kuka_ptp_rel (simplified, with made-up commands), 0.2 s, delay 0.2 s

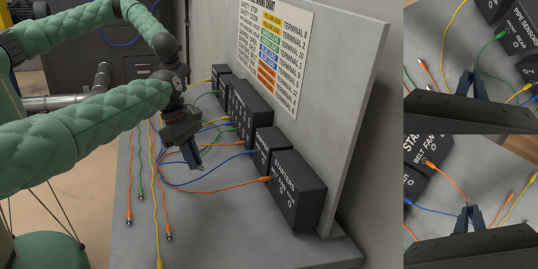R joints 105 54 -104 117 -108 89 -79, 756 -300 122, 33 -27 -90, -62 -78 0, 13. L joints 106 44 -105 117 -103 95 -58, 737 212 126, 27 34 -90, 78 -63 -1, 13. Torso joints 580. Base. Camera 715 -967 600, 8 86 -51, 100 -9 0

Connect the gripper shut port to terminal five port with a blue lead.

R: PTP_REL {A1 -0.70, A2 -0.92, A3 0.52, A4 -2.27, A5 -0.21, A6 -3.59, A7 -7.65}
R: GRIP(0.0)
L: PTP_REL {A1 -0.70, A2 -4.06, A3 0.81, A4 -2.85, A5 -0.88, A6 -2.02, A7 -5.48}
L: GRIP(0.0)
